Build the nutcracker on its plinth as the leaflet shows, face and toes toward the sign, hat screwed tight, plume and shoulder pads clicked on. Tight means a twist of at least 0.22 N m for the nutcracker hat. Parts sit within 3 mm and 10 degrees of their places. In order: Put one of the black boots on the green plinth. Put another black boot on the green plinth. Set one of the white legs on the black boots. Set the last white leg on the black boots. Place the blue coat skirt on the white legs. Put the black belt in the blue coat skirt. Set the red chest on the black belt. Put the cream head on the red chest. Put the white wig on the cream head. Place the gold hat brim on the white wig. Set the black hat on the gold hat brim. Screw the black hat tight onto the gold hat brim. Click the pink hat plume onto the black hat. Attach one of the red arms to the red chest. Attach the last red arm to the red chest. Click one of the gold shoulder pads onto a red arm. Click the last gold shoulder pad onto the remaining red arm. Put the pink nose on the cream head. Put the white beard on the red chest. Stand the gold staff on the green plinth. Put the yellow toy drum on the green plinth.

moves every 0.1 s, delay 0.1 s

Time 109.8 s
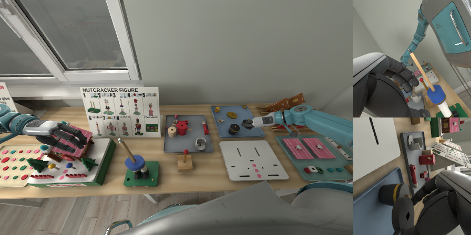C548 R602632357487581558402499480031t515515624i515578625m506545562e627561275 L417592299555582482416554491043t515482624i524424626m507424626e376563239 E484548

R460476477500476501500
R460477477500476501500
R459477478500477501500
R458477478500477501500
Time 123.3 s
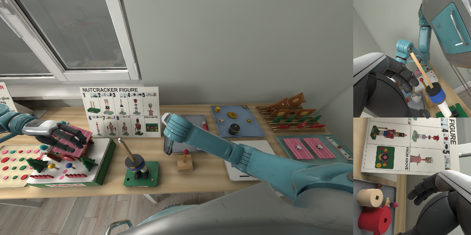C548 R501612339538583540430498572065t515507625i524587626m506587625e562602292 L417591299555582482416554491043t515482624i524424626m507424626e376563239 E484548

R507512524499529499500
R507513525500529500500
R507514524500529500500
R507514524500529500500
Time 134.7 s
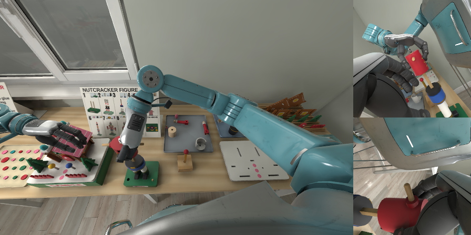C548 R461586295445584498504500400044t515516624i524575625m507574625e549568319 L417591299555582482416554490043t515482624i524424626m507424626e376563239 E484548

R500532500500500501500
R500525500
R500518500
R500511500
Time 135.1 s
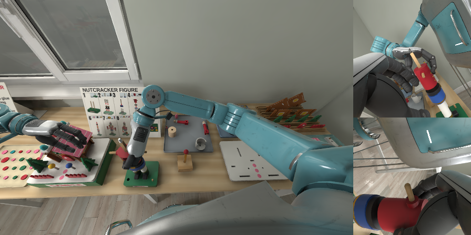C548 R461600295444583498504500400044t515516624i524575625m507574625e551575316 L417591299555582482416554491043t515482624i524424626m507424626e376563239 E484548

R500505500
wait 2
R500501500
Rt501516497i499492499m499492498
Rt500505500i500497500m500497500
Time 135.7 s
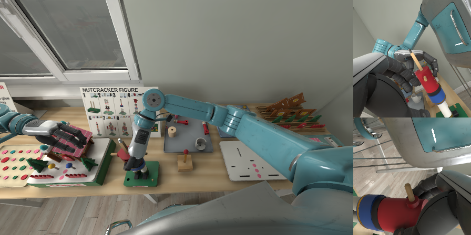C548 R461602295444583498504500400043t515516624i524574625m507574625e552577315 L417591299555582482416554491043t515482624i524424626m507424626e376563239 E484548

Rt500498500i500502500m500502500
Rt500498500i500502500m500502500
Rt500498500i500503500m500503500
Rt500498500i500503500m500503500
Rt501495500i500506500m500507500
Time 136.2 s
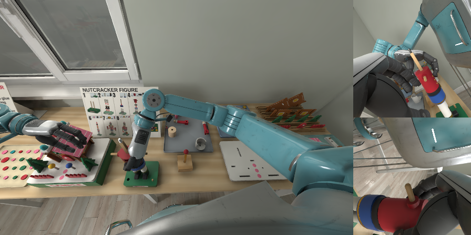C548 R461602295444583498504500400048t514514624i524577625m506576625e552577315 L417591299555582482416554491043t515482624i524424626m507424626e376563239 E484548

Rt501493500i500508500m500509500
Rt500495500i500507500
hold
hold
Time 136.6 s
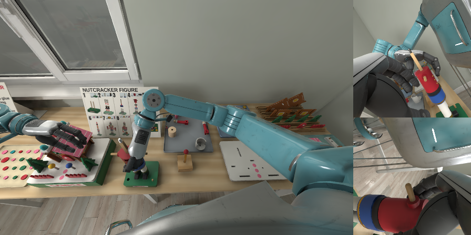C548 R461602295444583498504500400062t515508624i524584625m507585625e552577315 L417591299555582482416554491043t515482624i524424626m507424626e376563239 E484548

hold
R503500500
R514500501499501500500
R527500501499503499500
R535500501498512499500e543501499
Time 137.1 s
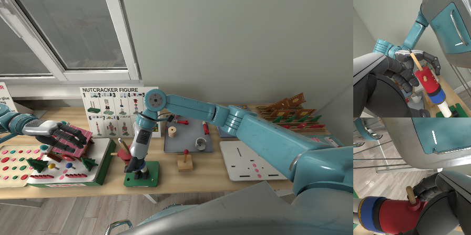C548 R463602295444583498503500400064t515507624i524586625m507586625e554577315 L417591299555582482416554491043t515482624i524424626m507424626e376563239 E484548

R536500501497521498500e552501495
R536503506496526498500
R534507513496528498500
R530512521496529497500
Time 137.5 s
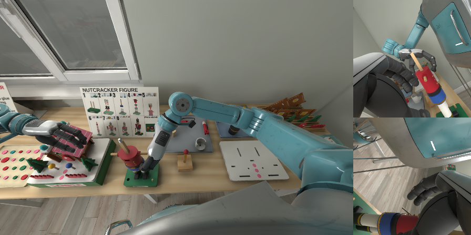C548 R476603296447584507482497402064t515507624i524586625m507586625e575578313 L417591299555582482416554490043t515482624i524424626m507424626e376563239 E484548

R525515527496530497500
R520517530496530497500
R517517532496530498500
R515517534496530498500
